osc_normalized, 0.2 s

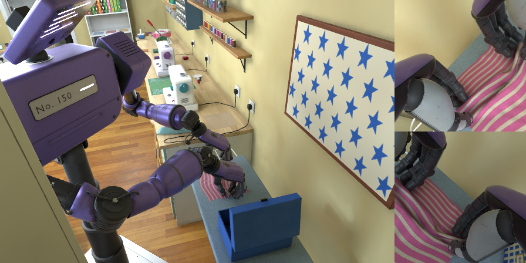R 551 434 906, -1 0 -100, 61 79 -1, 18, tips 27 59 218, 36 103 220, 7 104 219, -22 100 213, -49 101 191. L 411 589 905, 0 -2 -100, -88 -47 1, 28, tips 26 -51 218, 37 -106 219, 7 -105 219, -22 -101 213, -49 -101 191. Camera 1003 -496 1944, -47 70 -54, 85 52 -6

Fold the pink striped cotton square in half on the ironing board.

[0.000, 0.000, 0.000, 0.000, 0.000, 0.000, 0.91, 0.000, 0.025, -0.004, 0.000, -0.025, 0.001, 0.000, -0.017, 0.000, 0.000, -0.020, 0.000, 0.006, -0.025, 0.000, 0.000, 0.000, 0.000, 0.000, 0.000, 0.000, 0.78, -0.001, -0.017, 0.002, 0.000, 0.018, 0.001, 0.000, 0.015, 0.000, 0.000, 0.020, 0.000, 0.005, 0.024, 0.000]
